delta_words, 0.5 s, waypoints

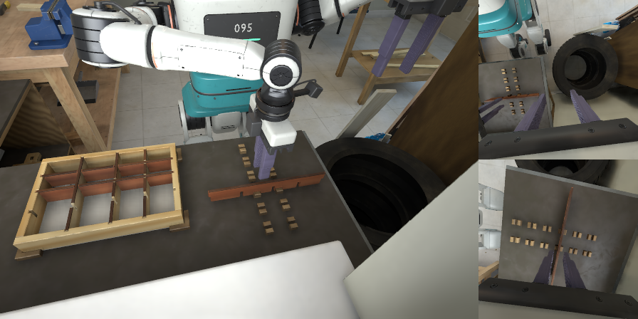R 75 464 385, -1 100 0, 28 0 -96, 25. L 352 278 528, 0 100 -1, 96 0 26, 63. Base. Camera 576, 4 75 66, 100 -5 0

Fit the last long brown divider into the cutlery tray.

R right 15 down 5 cw 3 tipright 1 L right 0 B500500500
